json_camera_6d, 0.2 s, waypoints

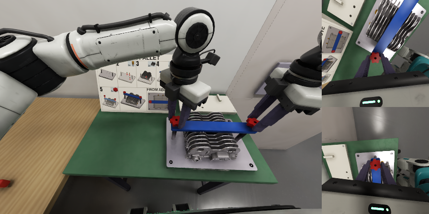R 325 52 368, 0 70 72, -25 70 -67, 40. L 55 45 376, 0 70 72, 61 57 -55, 40. Base. Head -4 46. Camera 460, 0 -70 -72
{"right": {"position": [0.325, 0.052, 0.368], "rotation": [0.968, 0.177, -0.176, -0.250, 0.696, -0.673], "gripper": 0.040}, "left": {"position": [0.055, 0.045, 0.376], "rotation": [0.792, -0.440, 0.423, 0.610, 0.568, -0.552], "gripper": 0.040}, "base": [0.000, 0.000, 0.000], "head": [-0.071, 0.800]}

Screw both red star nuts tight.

{"right": {"position": [0.326, 0.051, 0.368], "rotation": [0.974, 0.159, -0.158, -0.224, 0.700, -0.678], "gripper": 0.054}, "left": {"position": [0.055, 0.045, 0.376], "rotation": [0.790, -0.442, 0.426, 0.614, 0.566, -0.550], "gripper": 0.054}, "base": [0.000, 0.000, 0.000], "head": [-0.071, 0.800]}
